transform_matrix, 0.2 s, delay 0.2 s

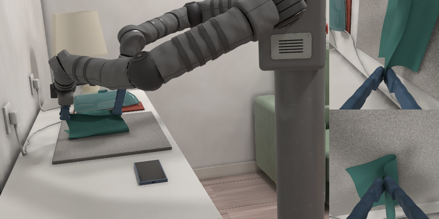R 604 36 886, 25 16 -96, -47 88 2, 2. L 760 122 893, 41 -53 -74, -36 65 -66, 1. Camera -50 1449 1251, 31 -92 -24, -95 -30 -8
right matrix: -0.844 -0.474 0.250 0.604 -0.447 0.880 0.158 0.036 -0.295 0.022 -0.955 0.886; gripper: 0.002
left matrix: -0.836 -0.365 0.411 0.760 -0.544 0.653 -0.527 0.122 -0.076 -0.664 -0.744 0.893; gripper: 0.001

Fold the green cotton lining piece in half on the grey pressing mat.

right matrix: -0.844 -0.473 0.251 0.627 -0.447 0.881 0.158 -0.006 -0.296 0.021 -0.955 0.845
left matrix: -0.831 -0.364 0.421 0.785 -0.550 0.651 -0.524 0.082 -0.084 -0.667 -0.741 0.847; gripper: 0.000
